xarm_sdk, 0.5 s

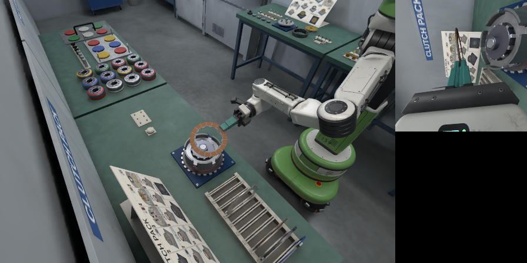R 848 -209 1072, 98 -1 -22, -21 -21 -95, 3. Base. Camera 1280 207 1721, -38 -54 -75, -82 58 1
arm.set_servo_cartesian([847.5, -209.2, 1071.8, -102.7, -12.2, -87.9])
arm.set_gripper_position(29)
base.move(0.0, 0.0, 0.0)

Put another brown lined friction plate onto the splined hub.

arm.set_servo_cartesian([844.6, -244.5, 992.1, -99.5, 0.1, -90.9])
arm.set_gripper_position(0)
base.move(0.1, 0.0, 0.0)
